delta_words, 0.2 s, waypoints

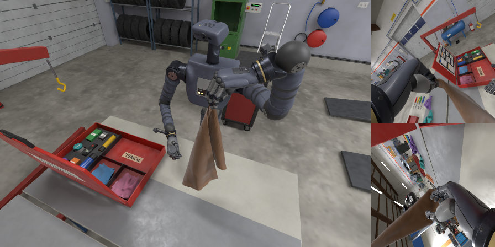R -50 759 609, 40 -56 -73, -16 74 -65, 35, tips 15 22 124, 21 72 126, 4 72 126, -12 72 122, -28 74 109. L 85 300 434, -37 93 2, 93 37 -4, 0, tips 15 -39 125, 17 -51 125, 4 -47 126, -13 -47 122, -28 -49 109. Base. Camera 982, 1 67 74, 100 -1 0

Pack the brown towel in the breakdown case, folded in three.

R right 10 down 8 tipaway 1 cw 1 tipright 9t500500500i500500500m500500500r500500500l500499500 L left 7 away 2t502475489i502515495m501506497r500500500l500500500 B500500500
